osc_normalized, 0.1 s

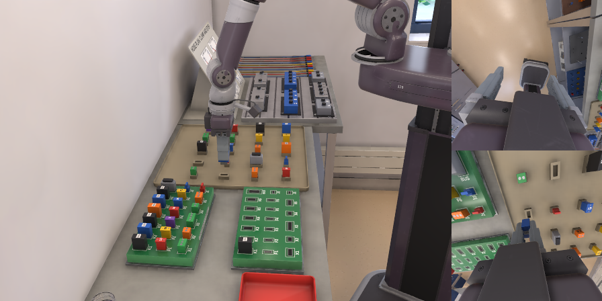R 371 -469 84, 1 -1 -100, -87 -49 0, 15. L 523 195 194, 0 0 -100, 0 -100 0, 94. Base. Camera 1205 176 644, -70 -54 -46, -59 81 -4

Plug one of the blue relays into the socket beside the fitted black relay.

[0.086, 0.088, 0.038, 0.000, 0.000, 0.000, 1.00, 0.000, 0.000, 0.000, 0.000, 0.000, 0.000, -1.00, 0.000, 0.000, 0.000]
